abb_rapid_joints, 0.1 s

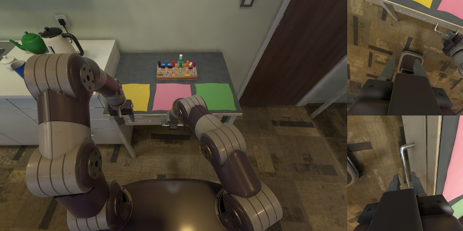R joints -25 67 24 63 -63 10 -4, 554 3 755, 38 0 -93, 93 1 38, 34. L joints 6 17 28 101 0 31 0, 441 227 987, 7 1 -100, 10 -100 0, 50. Torso joints 748. Base. Head 0 54. Camera 16 1 1613, 58 0 -81, 0 -100 0
T_ROB_R: MoveAbsJ [-25.1,67.3,24.3,63.3,-63.1,10.1,-4.4], vmax, fine, tool0;
T_ROB_R: g_MoveTo 33.9;
T_ROB_L: MoveAbsJ [5.6,16.6,27.5,100.9,-0.3,30.6,0.3], vmax, fine, tool0;
T_ROB_L: g_MoveTo 50.2;
Set_torso [747.7];
Set_base [0.0,0.0,0.0];
Set_head [0.0,54.4];

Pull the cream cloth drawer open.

T_ROB_R: MoveAbsJ [-25.0,68.1,23.6,63.2,-62.6,10.1,-4.9], vmax, fine, tool0;
Set_base [-0.1,0.0,0.0];
